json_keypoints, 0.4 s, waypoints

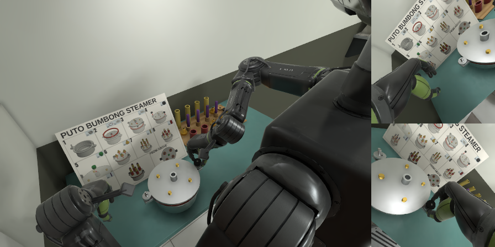R 345 44 931, 1 0 -100, 99 16 1, 14, tips 15 27 124, 15 67 125, 7 44 64, -10 42 57, -22 41 52. L 370 367 971, 0 0 -100, -93 36 0, 36, tips 15 -21 124, 24 -72 125, 7 -72 125, -10 -40 66, -21 -39 60. Base. Camera 11 356 1470, 61 -49 -62, -66 -75 -6
{"right": {"points": [344.5, 44.0, 1050.5, 328.4, 41.3, 930.4, 361.8, 46.5, 930.6], "thumb": [15.1, 26.9, 124.3], "index": [14.8, 67.0, 125.2], "middle": [6.8, 44.4, 63.8], "ring": [-9.7, 41.5, 56.9], "little": [-21.6, 41.5, 51.6]}, "left": {"points": [370.6, 367.1, 1090.7, 344.2, 376.8, 970.7, 396.4, 356.7, 970.7], "thumb": [14.8, -21.3, 124.0], "index": [24.0, -72.3, 124.7], "middle": [6.7, -72.0, 125.0], "ring": [-9.7, -40.5, 66.1], "little": [-20.9, -38.8, 60.0]}, "base": [0.0, 0.0, 0.000]}

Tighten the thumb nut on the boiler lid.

{"right": {"points": [344.6, 44.3, 1050.4, 325.9, 41.2, 930.3, 364.6, 47.3, 930.5], "thumb": [14.8, 22.0, 124.4], "index": [15.7, 72.1, 125.2], "middle": [6.8, 44.6, 65.9], "ring": [-10.4, 41.3, 59.1], "little": [-21.9, 40.9, 53.2]}, "left": {"points": [370.2, 366.6, 1091.1, 344.0, 376.3, 971.2, 395.9, 356.3, 971.1], "thumb": [15.0, -20.9, 123.9], "ring": [-9.7, -40.5, 66.2], "little": [-20.7, -38.8, 60.0]}, "base": [0.4, 0.6, 0.001]}
